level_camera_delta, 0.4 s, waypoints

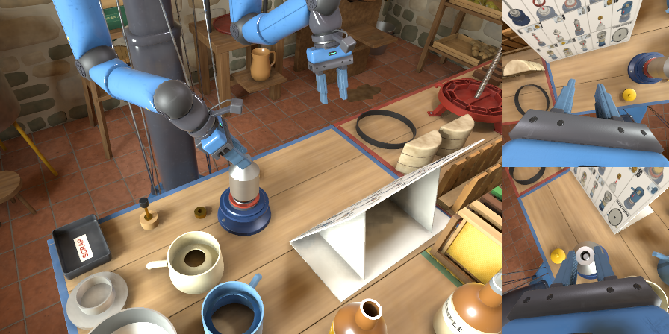R -18 562 621, 59 80 13, 21 0 -98, 33. L 207 475 752, 21 94 -27, -97 17 -17, 39. Base. Camera 776, 0 69 72, 100 -1 0

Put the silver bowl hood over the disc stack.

R500518501500500500490 L500500501 B500500500
